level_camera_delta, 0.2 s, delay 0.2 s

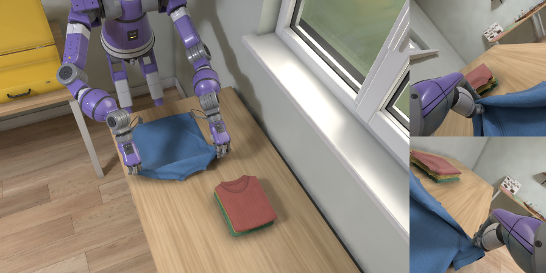R -233 1147 759, 2 100 -5, 40 -5 -91, 0, tips 13 49 122, 22 47 124, 3 54 128, -13 47 121. L 99 1129 830, 10 97 -23, -39 25 89, 0, tips 17 -39 125, 21 -52 126, 7 -50 125, -12 -47 122. Base. Camera 2013, 3 77 63, 100 -3 0

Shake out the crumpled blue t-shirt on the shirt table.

R503513494500500500500t507531481i497481490m502484491r500500500 L502519492495500498500t503460478i498526487m498510494 B500500500
